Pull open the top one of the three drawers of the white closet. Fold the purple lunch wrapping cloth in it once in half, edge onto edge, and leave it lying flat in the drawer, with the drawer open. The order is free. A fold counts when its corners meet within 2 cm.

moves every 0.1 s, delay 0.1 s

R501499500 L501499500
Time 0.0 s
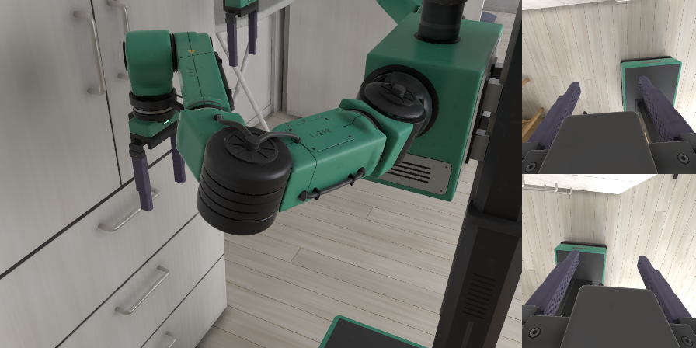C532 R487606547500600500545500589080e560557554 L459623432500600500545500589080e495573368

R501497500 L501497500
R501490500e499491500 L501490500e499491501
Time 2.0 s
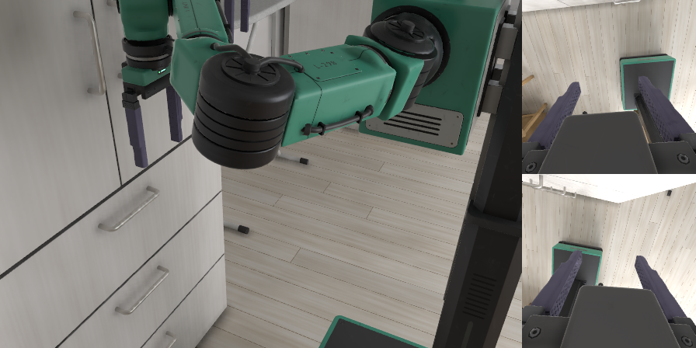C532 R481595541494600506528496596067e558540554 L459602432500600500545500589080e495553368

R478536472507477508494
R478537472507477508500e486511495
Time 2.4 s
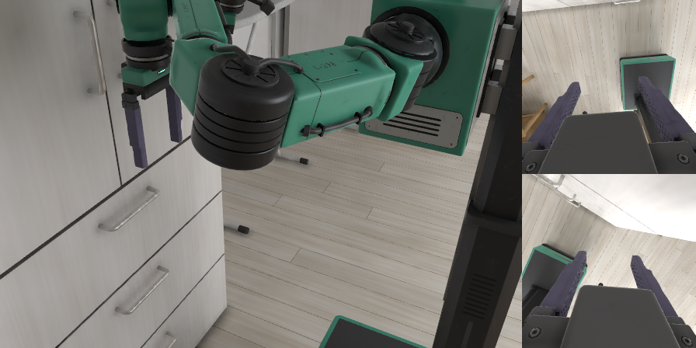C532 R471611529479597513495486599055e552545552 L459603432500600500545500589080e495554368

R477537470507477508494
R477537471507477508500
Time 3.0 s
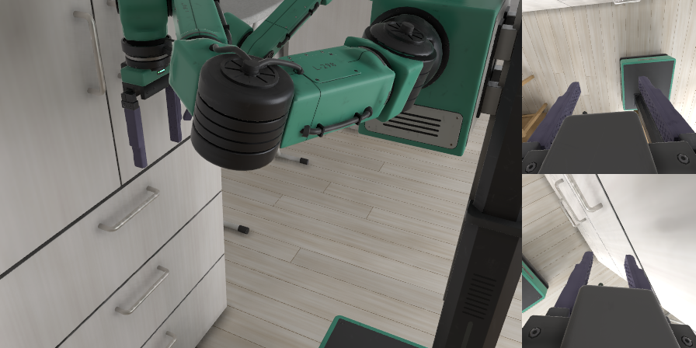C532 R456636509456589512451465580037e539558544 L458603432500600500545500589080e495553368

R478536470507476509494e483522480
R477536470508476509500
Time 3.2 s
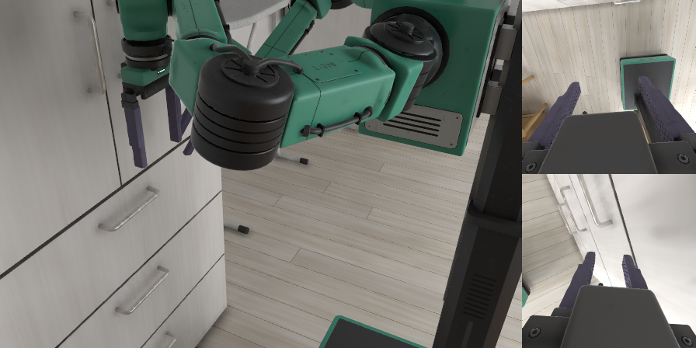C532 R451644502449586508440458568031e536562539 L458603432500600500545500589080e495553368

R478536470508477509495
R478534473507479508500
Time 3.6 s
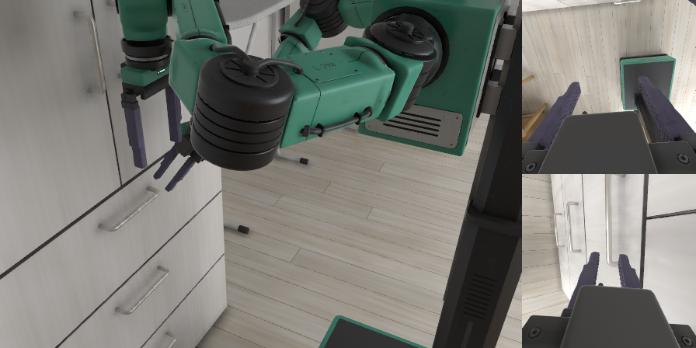C532 R442660490440580499427446542026e531576528 L458603432500600500545500589080e495553368

R482523495502494503500e498526475
R483518499e498522474
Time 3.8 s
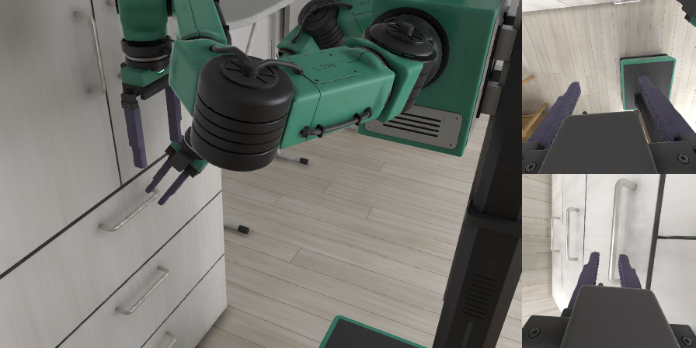C532 R438665488438579497426444537026e531581523 L458603432500600500545500589080e495553368

R485515501e500520473
R488510503e501516477
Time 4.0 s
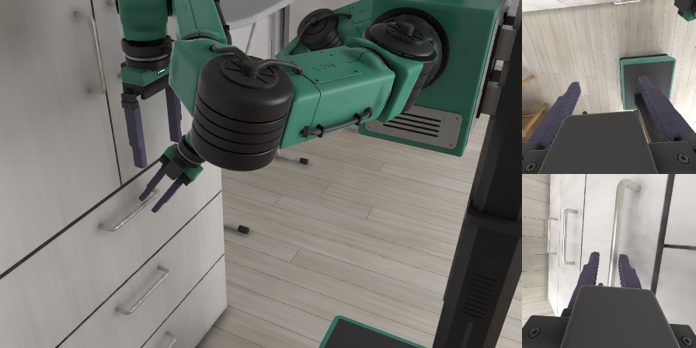C532 R434669487438579496426444537026e530585517 L458603432500600500545500589080e495553368

R493506503
hold
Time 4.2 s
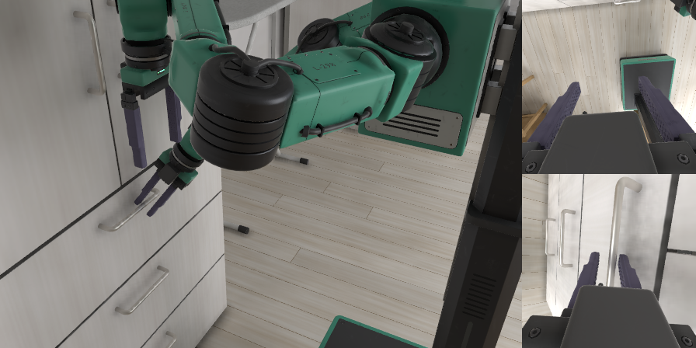C532 R432671488438578496426443537026e531588514 L458603432500600500545500589080e495553368

R500500502
hold
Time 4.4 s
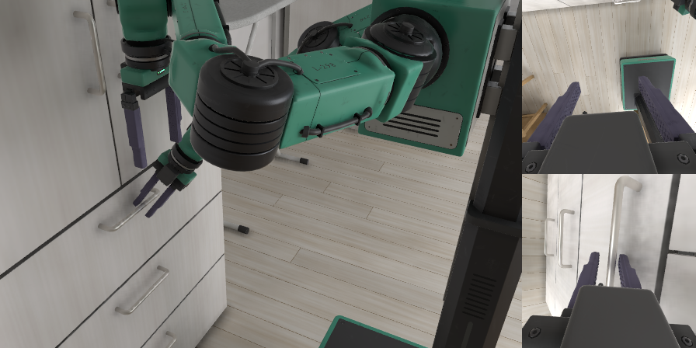C532 R432671488438578497426443537026e531588513 L458603432500600500545500589080e495553368

hold
hold
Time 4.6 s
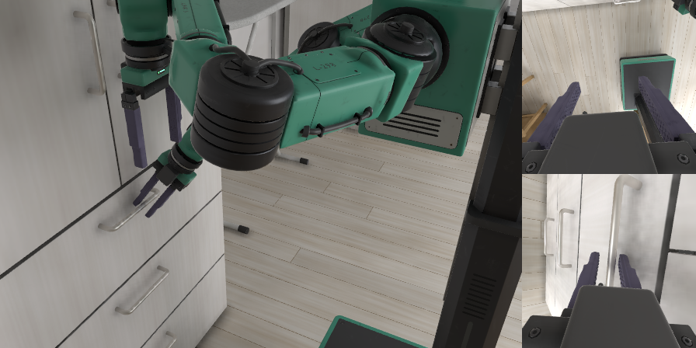C532 R432671488438578497427443537026e531588513 L458603432500600500545500589080e495553368

hold
R503498501
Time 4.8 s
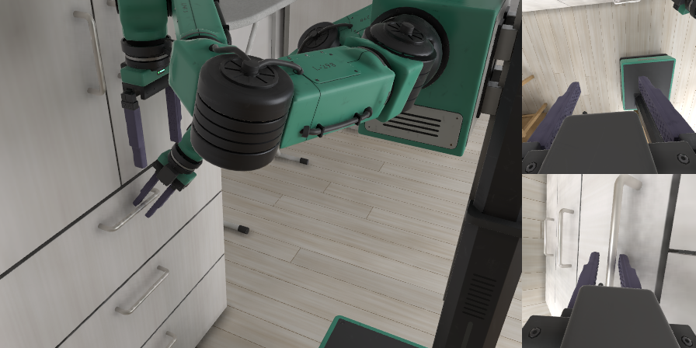C532 R432671488438578497427443537026e531588513 L458603432500600500545500589080e495553368

R503497501
hold
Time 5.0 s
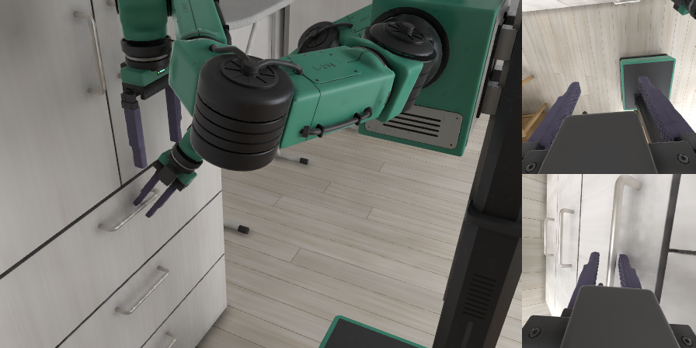C532 R432671488438578497427443537026e531588514 L458603432500600500545500589080e495553368

hold
hold
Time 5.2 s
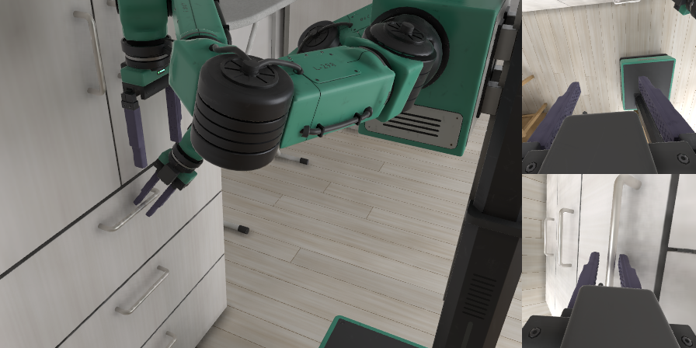C532 R432671488438578497427443537026e531588514 L458603432500600500545500589080e495553368

R502499500500500501474
hold
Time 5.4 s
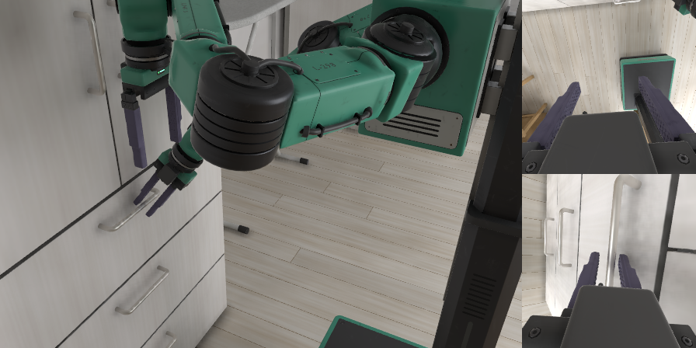C532 R432671488437578497427443537024e531588514 L458603432500600500545500589080e495553368

R502499501500500500500
R504501499
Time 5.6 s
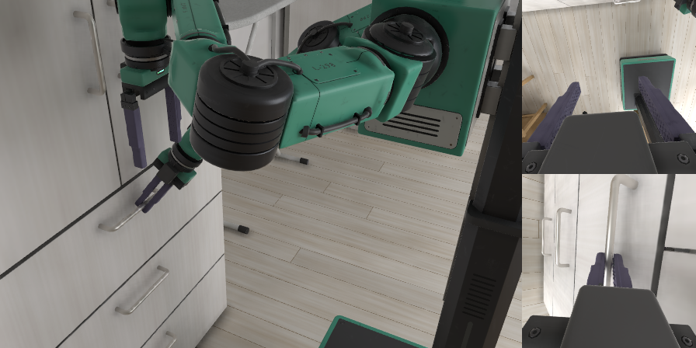C532 R432670489437578497427442537011e531588514 L458603432500600500545500589080e495553368

R505501499
R506501498
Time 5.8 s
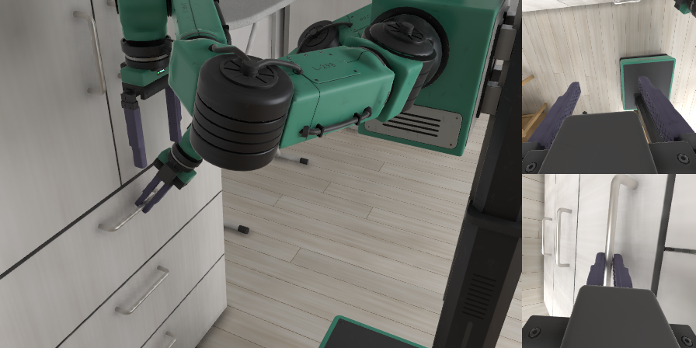C532 R432670489437578497427442537011e531588514 L458603432500600500545500589080e495553368

R510501496
R516501493499500498500
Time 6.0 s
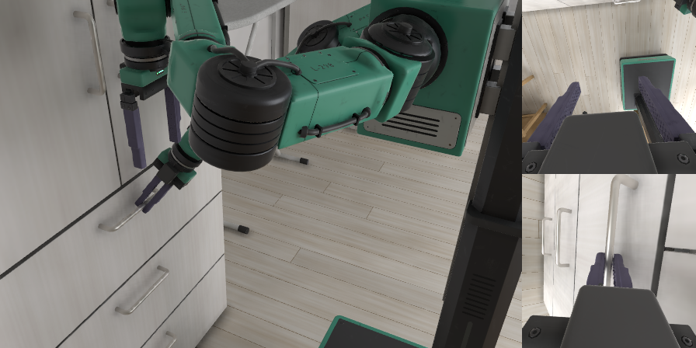C532 R432670488437577497427442537011e531588515 L458603432501600500545500589080e495553368

R525502488497500497500
R535502482496500496500
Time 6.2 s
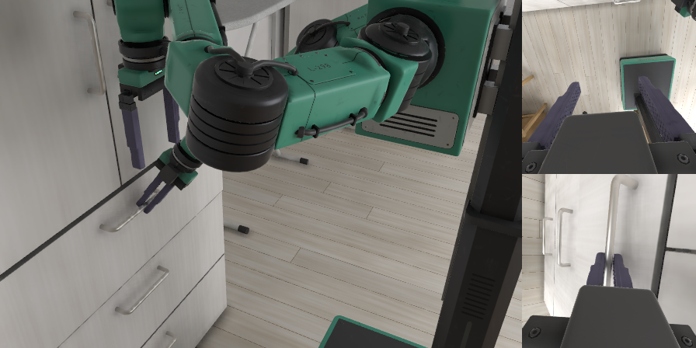C532 R434670487437578497427443537011e532587518 L457603432501600500545500589080e495553368

R544502478494500494500
R547503475493499493500
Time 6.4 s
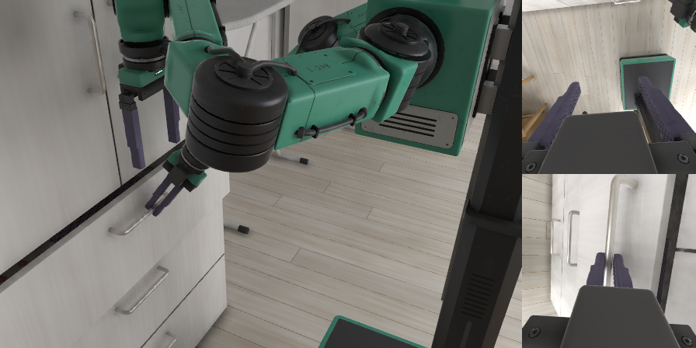C532 R442670483440580495425446538011e534587524 L458603432501600500545500589080e495553368

R548504475492499493500
R550504473492500492500e509500515
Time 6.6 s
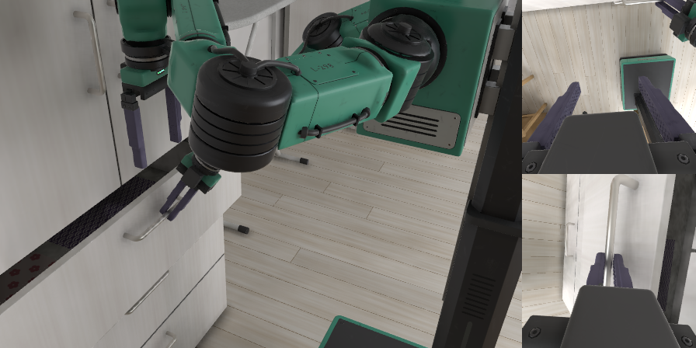C532 R451670479443582491423450539011e536587528 L458603432501600500545500589080e495553368

R552505472492500491500e508500512
R552505472491499491500e509503511
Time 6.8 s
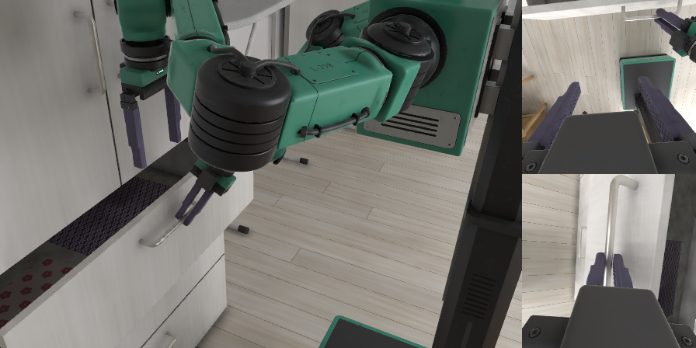C532 R461669474447584488420456541011e537586531 L458603432501600500545500589080e495553368

R552505472491499492500e510506510
R553506471491500491500e510507507
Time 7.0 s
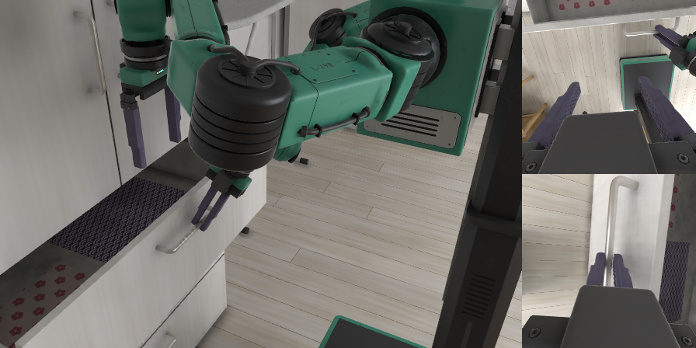C532 R470669469451586483418461542011e539587534 L458603432501600500545500589080e495554368

R554506471491499491500
R554506470491499491500
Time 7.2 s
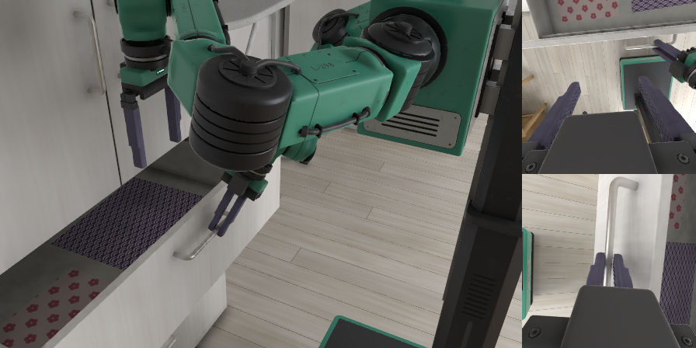C532 R479669465455587479416467544011e542588535 L458603432501600500545500589080e495553368

R554506470492499490500
R554506470492499490500
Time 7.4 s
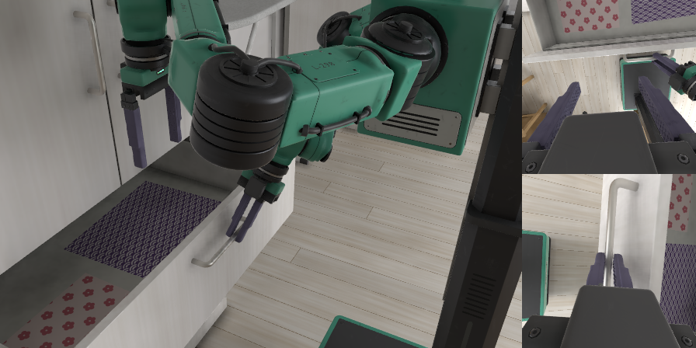C532 R489669460460588475414473544011e544590536 L458603432500600500545500589080e495553368

R554506470491500491500e510512501
R555506470491500490500
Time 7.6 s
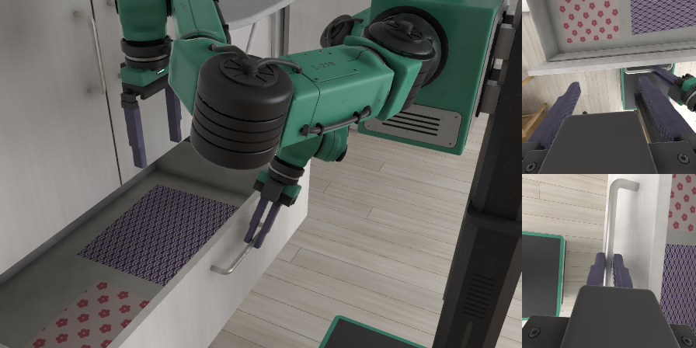C532 R499669455464589471413479545011e546592537 L458603432501600500545500589080e495553368

R554506470491499490500
R553506470492499491500
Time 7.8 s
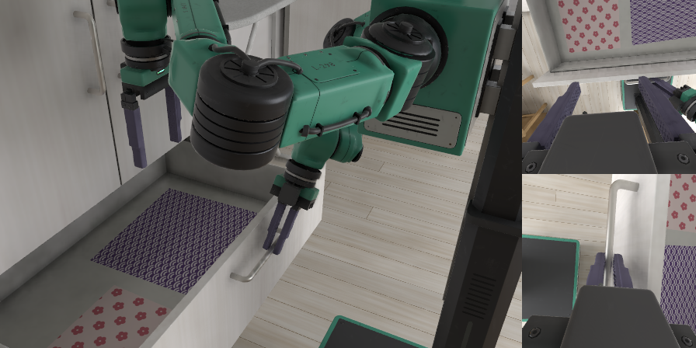C532 R508669450469589466412486545011e548594537 L458603432500600500545500589080e495554368

R548506473493499491500
R542506476493499492500
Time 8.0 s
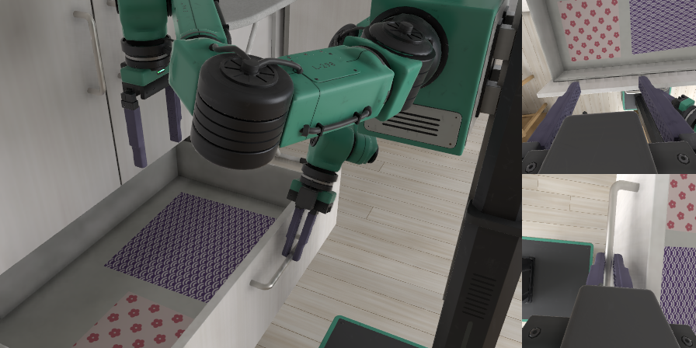C532 R517669445473589463411492545011e550597536 L458603433500600500545500589080e495554368

R532506481495500494500e506509496
R524505486496500495500
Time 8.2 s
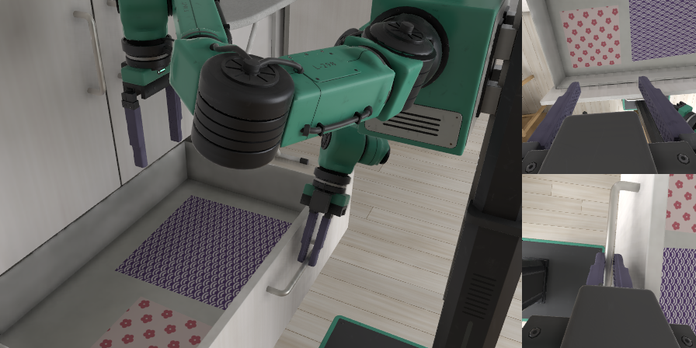C532 R523669442476588460411496545011e552598536 L459602433500600500545500589080e495554368

R516505490
hold
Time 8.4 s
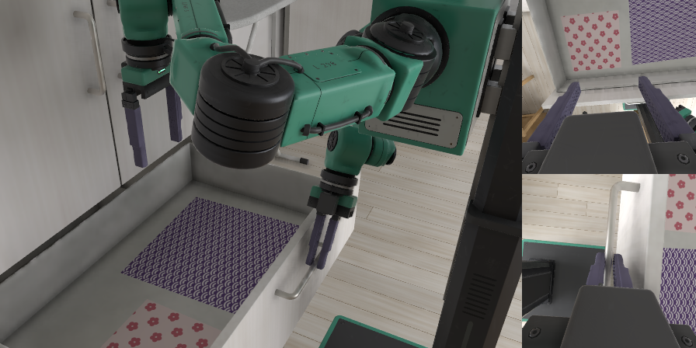C532 R525669441477588459411497545011e552599536 L458603433500600500545500589080e495553368

hold
R508505494
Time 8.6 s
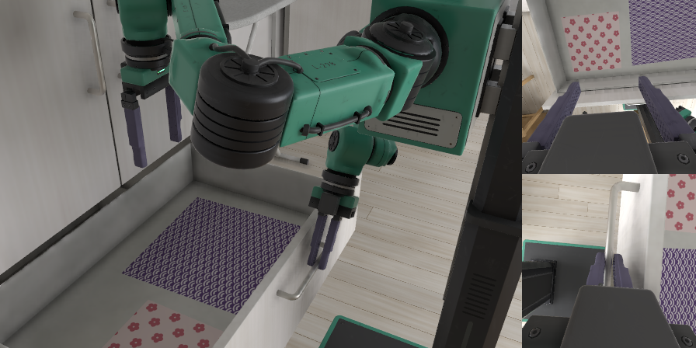C532 R525669441477588459411497545011e552599536 L458603433500600500545500589080e495553368

hold
R508505494499500497515
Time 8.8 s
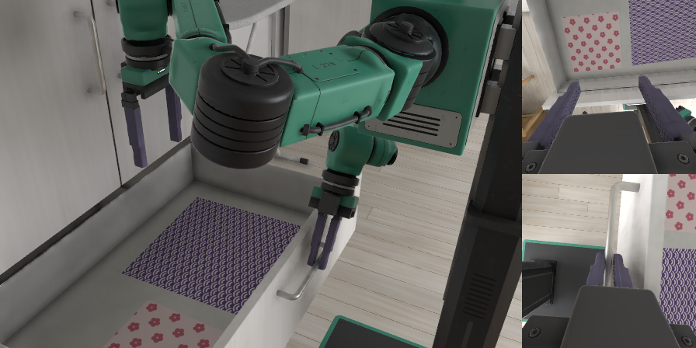C532 R525669441477588459411497545011e552599536 L458603433500600500545500589080e495553368

R508504494
R506502496
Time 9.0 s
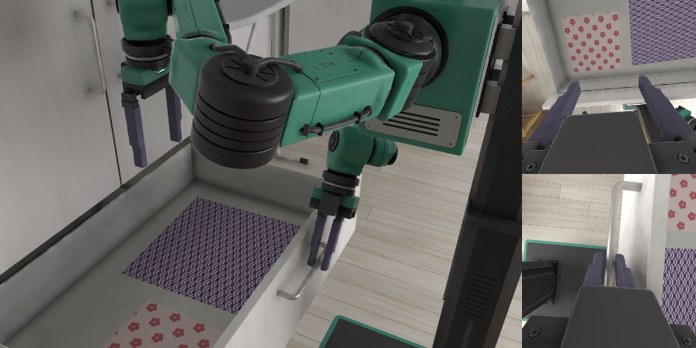C532 R526670440478588459411499545026e552600535 L459603432500600500545500589080e495554368

R502495501499500498500
R504490504497500497500 L502502502500501500500
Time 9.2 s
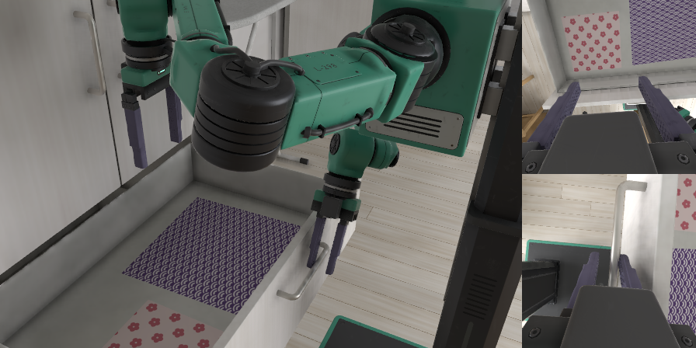C532 R526670440479589458411500545026e552599536 L458603432500600500545500589080e495554368

R506485507496500495500 L505507502499502500500
R509480509495500490500 L508514502499503499500
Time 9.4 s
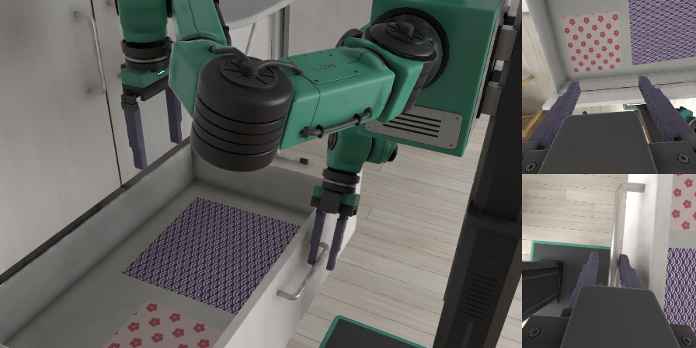C532 R527667442482588456411505545026e552597538 L459604432501600499546500589080e495554368

R510474508494500485500 L511522504498505499500
R508470508493500481500 L514528505498507499496
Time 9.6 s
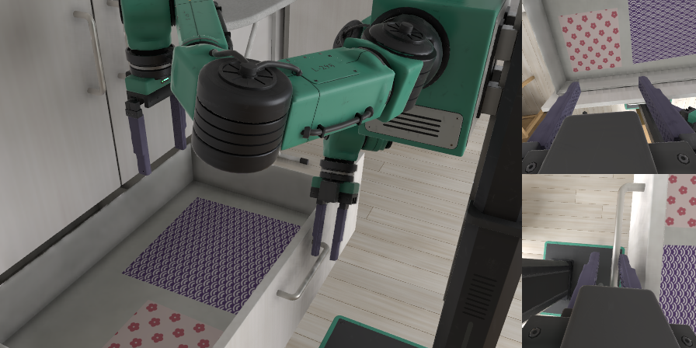C532 R529662443492587452412516545026e551592542 L461609433502600498550501587080e495555368

R507467507492500478500 L515533505498508498500
R503468511494502479503 L515537505497508497493
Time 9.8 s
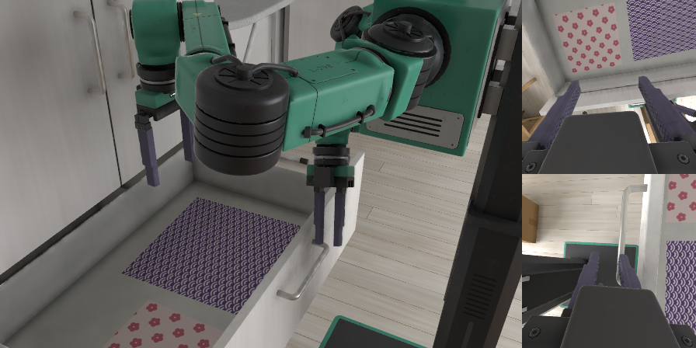C532 R531655445506584447416533543026e549584545 L464616434503600496555501584076e494556369

R498474520499504482500 L516539505497508498500
R491483531506507487509e498471510 L518539506498509498500e493506508
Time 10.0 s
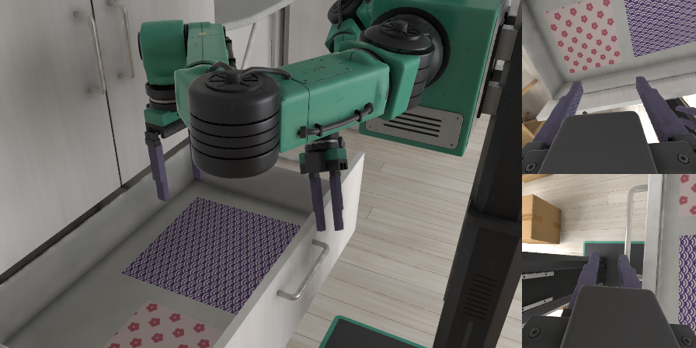C532 R530649449515582445423544545026e549578548 L467625435505600493560502580073e493558370

R486491541513510492500 L519539506498510498500
R482497548517511495505 L517539506497509498496
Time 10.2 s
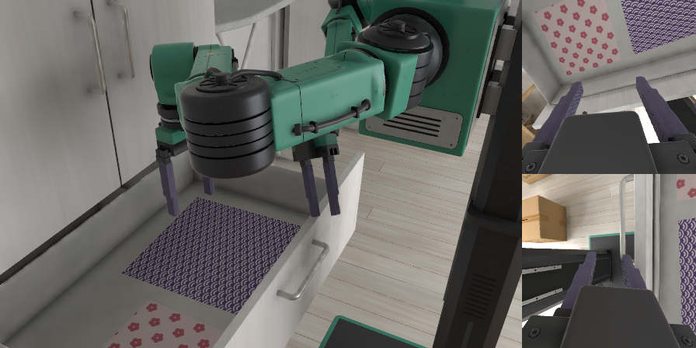C532 R527647457516586452429544555035e549572550 L471634437506599491566503575073e491560373

R481501551519511495500 L517540506497509498500
R482507551519511496504 L517540506498509498500
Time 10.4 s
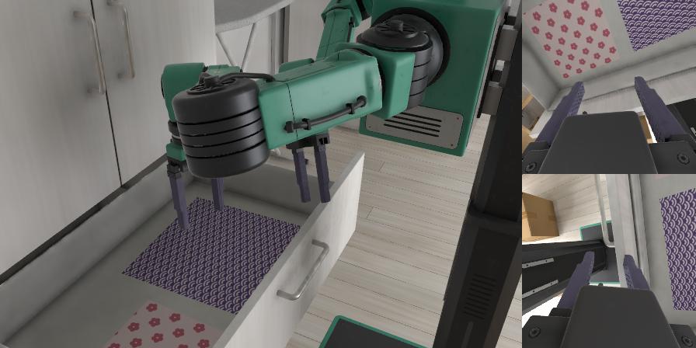C532 R523647468516591462436539566040e550568551 L475643438507599488571503571069e488562376

R485515549518511496500 L517539505498509498500
R488524548517510497504 L517539505497509497495
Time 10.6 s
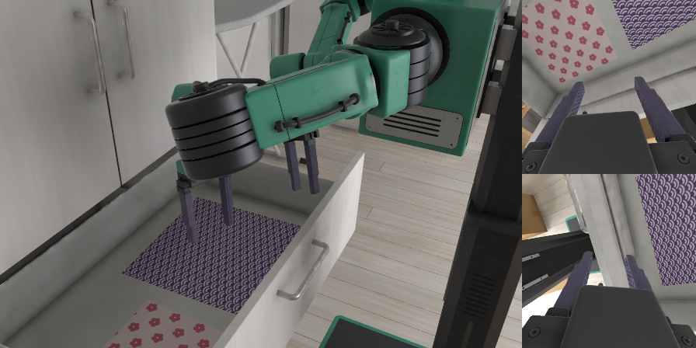C532 R519650479516595473442531575044e550567552 L478652439508599486575503566069e486566379

R491532547517510497500e496502497 L517539505497509497500e490514523
R493537546516509497504e493506494 L517539506498509498500
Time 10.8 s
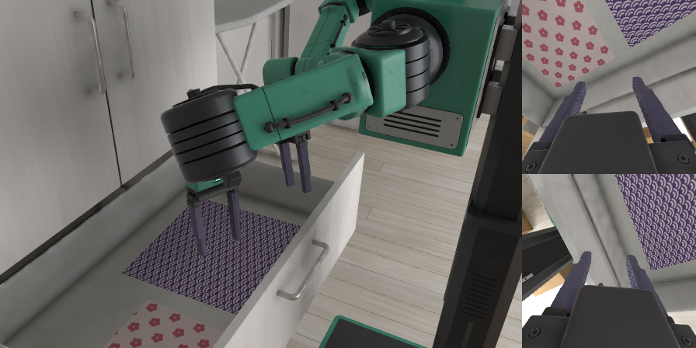C532 R517657489517597483449523583048e550567552 L482661440510598482580503560064e484569385

R493537546516509498500 L516539506498509498500
R496537544515509498503 L517540505498509498496
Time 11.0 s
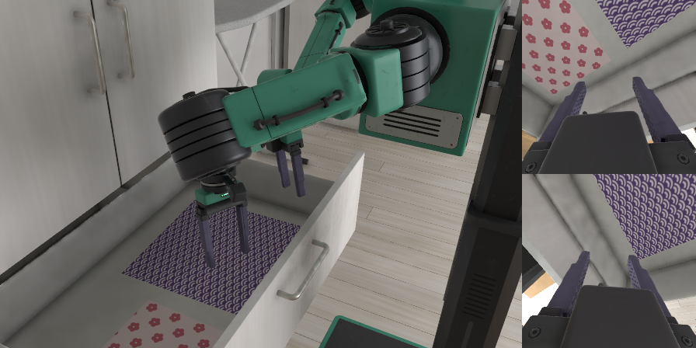C532 R515665499518598493455514588052e548569550 L485669442511597480584502554064e483573390

R500538541513508498500 L517540505498509498500
R507538535510506498500 L516538505498509498500
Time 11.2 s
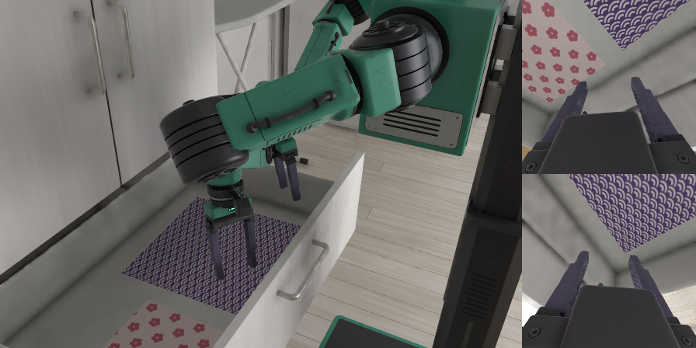C532 R515674508520598502461506592055e548573549 L489678443511597477587502548060e482578395

R517538527507504499500 L515537505498508498500
R525539519504502501500e517525502 L514535505498507498496
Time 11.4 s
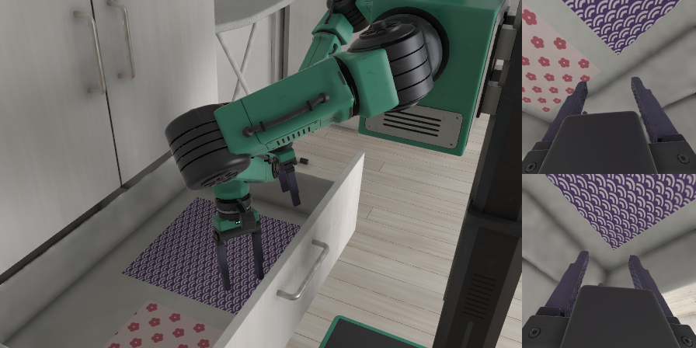C532 R518682514522597506464502593055e549577548 L492687444511596474590501543060e483583401

R530539514e525530503 L511532504498506499500
R527536510e520525500 L508527502499505500500
